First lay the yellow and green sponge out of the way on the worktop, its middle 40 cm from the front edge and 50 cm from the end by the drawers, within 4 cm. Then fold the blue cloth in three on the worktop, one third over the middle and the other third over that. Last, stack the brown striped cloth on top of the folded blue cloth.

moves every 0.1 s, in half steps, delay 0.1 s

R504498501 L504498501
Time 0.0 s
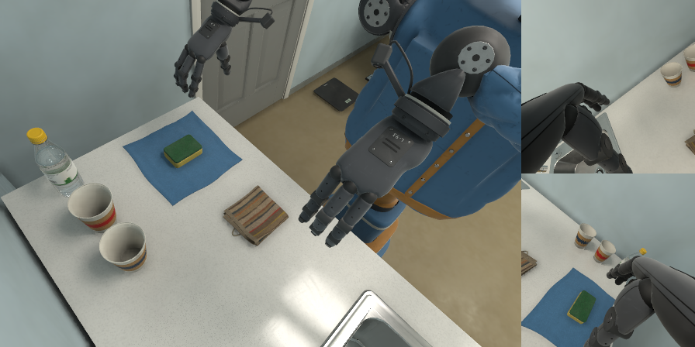C555 R486626404500600500428500430096t517487622i529606624m506607625r482607621e539529469 L540593307500600500571500570096t517513622i529394623m506393625r482393621e623558280

R503498500
R502498497
R502502494500496500500e491514505
R502506491500494503500e484522511
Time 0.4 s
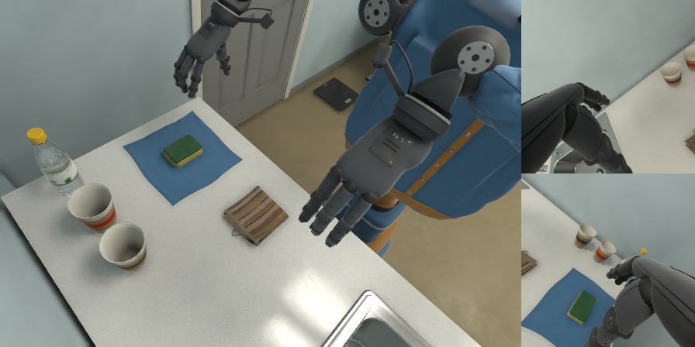C555 R485627403500600500429500429096t517487622i529606624m506607625r482607621e538530469 L540593307500600500571500570096t517513622i529394623m506393625r482393621e623558280

R500508487500494503500e480528513 L503496500
R498512486500492503500e478536516
R496514482499490502500e474546518
R494514478498490503500e473554519
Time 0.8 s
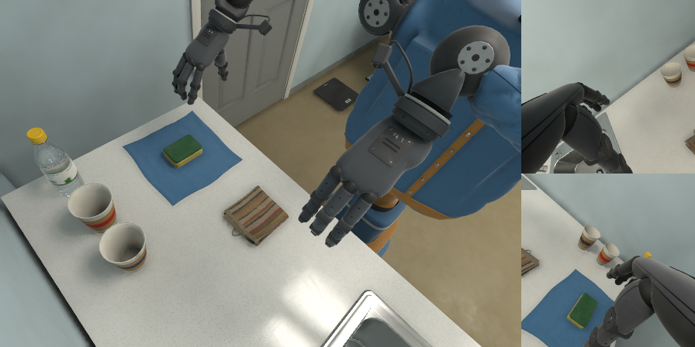C555 R484630399499600500434499424096t517487622i529606624m506607625r482607621e534538473 L540593307500600500571500570096t517513622i529394623m506393625r482393621e623558280

R493516477499490504500e471562521
R491518478501490506500e471570521
R490518477498492506500e473578519
R485518476497492508500e475584519
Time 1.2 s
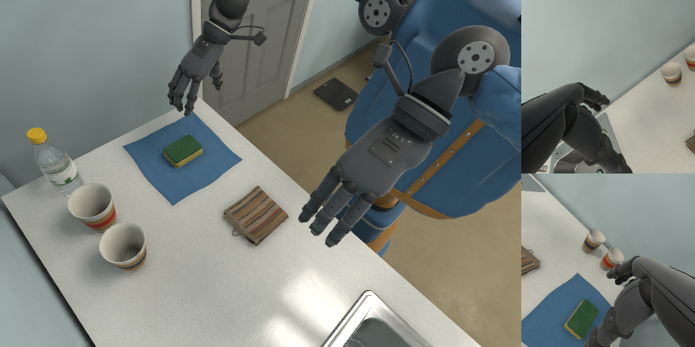C555 R481635394495600499440496420096t517487622i529606623m506607625r482607621e528552477 L540593307500600500571500570096t517513622i529394623m506393625r482393621e623558280

R484518478497494508500e478592516
R482518481498496506500e482594514
R482518484498498506500e485600509
R481520488498500506500e493604512
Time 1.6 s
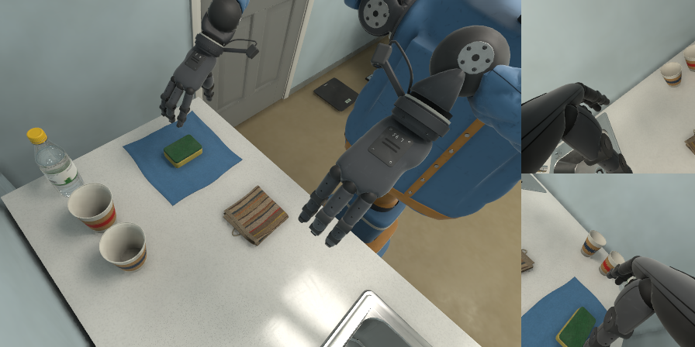C555 R476639390491600497442492419096t517487622i529606623m506607625r482607621e524572480 L540593307500600500571500570096t517513622i529394623m506393625r482393621e623558280

R482524494498502506500
R481526498498504503500e506606502
R483528502499506502500e509602495
R487530507500506500500e515600491
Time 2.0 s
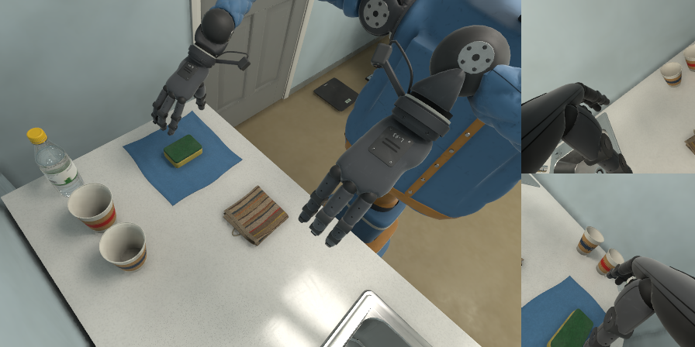C555 R471647389489599496440490421096t517487622i529606623m506607625r482607621e525594481 L540593307500600500571500570096t517513622i529394623m506393625r482393621e623558280

R490532510501508498500e518596486
R493534512501510498500e521588483
R496534515501510496500e522578481
R499538517502508494500e523572480
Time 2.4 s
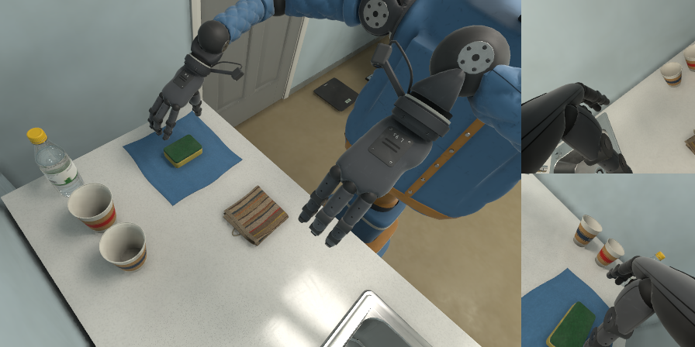C555 R469654392491600497435492425096t517487622i529606623m506607625r482607621e529613478 L540593307500600500571500570096t517513622i529394623m506393625r482393621e623558280

R503534515502508494500e523562480
R505532514502508494500e521554479
R507530513503506492500e519546479
R509526512502504494500e516536482
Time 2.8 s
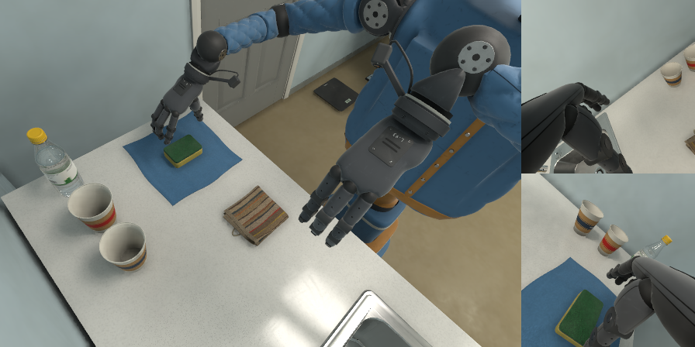C555 R470663395498600499430498428096t517487622i529606623m506607625r482607621e535625474 L540593307500600500571500570096t517513622i529394623m506393625r482393621e623558280

R505520509501504496500e513528487
R507514508501504496500e509520489
R508506503e503512492
Re499504494
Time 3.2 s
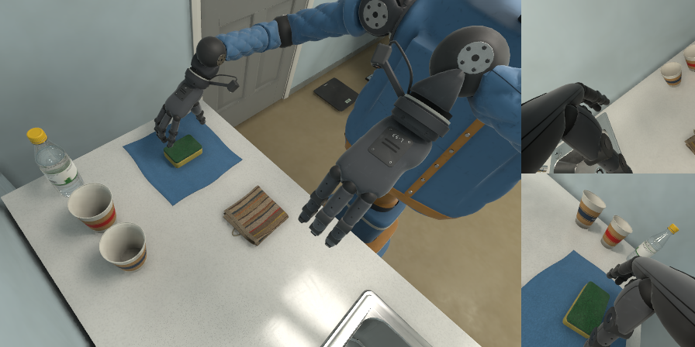C555 R471666397500600500429500430096t517487622i529606623m506607625r482607621e537630472 L540593307500600500571500570096t517513622i529394623m506393625r482393621e623558280

hold
hold
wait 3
R504494501
hold
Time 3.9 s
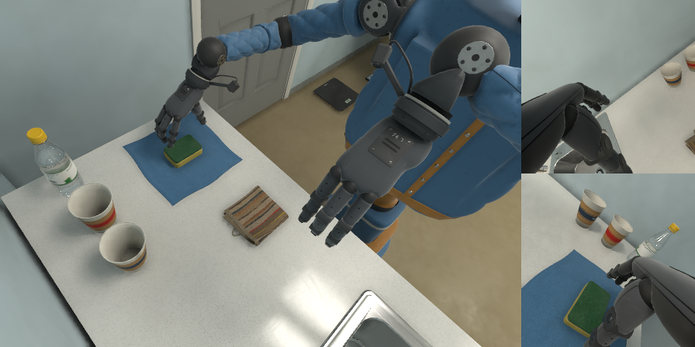C555 R471666397500600500429500430096t517487622i529606623m506607625r482607621e537630472 L540593307500600500571500570096t517513622i529394623m506393625r482393621e623558280

R504494501
hold
hold
R504502498
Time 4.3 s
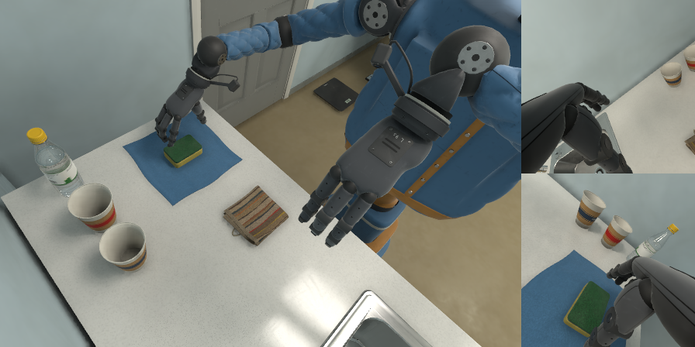C555 R471665397500600500429500430096t517487622i529606623m506607625r482607621e537630472 L540593307500600500571500570096t517513622i529394623m506393625r482393621e623558280

R496524489
R488546483500502500500
R489552484
R494550488502502501500
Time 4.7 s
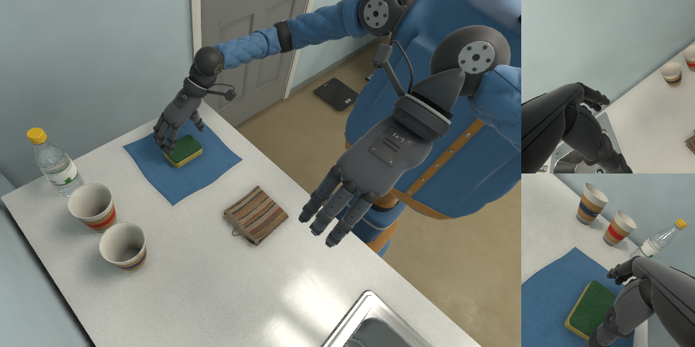C555 R469674394500600500428500430096t517487622i529606623m506607625r482607621e537633468 L540593307500600500571500570096t517513622i529394623m506393625r482393621e623558280

R499544494
R501534498
R503518500500500500500
hold
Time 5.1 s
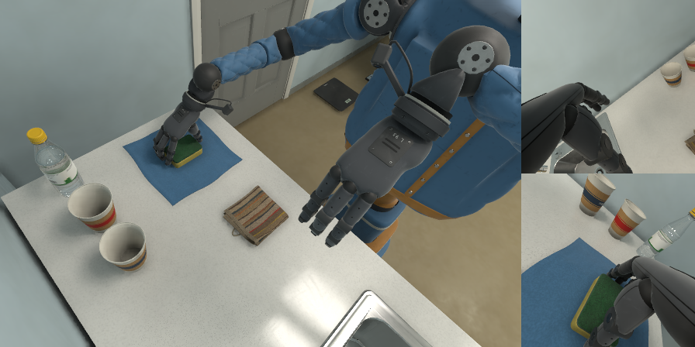C555 R468682393500600501428501431096t517487622i529606623m506607625r482607621e539636466 L540593307500600500571500570096t517513622i529394623m506393625r482393621e623558280

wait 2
Rt500505502i499495501m500494500r500495500
Rt500511502i499489501m500489500r501489500
Ri499489501m500488500r501488500
Ri500495500m500495500r500496500
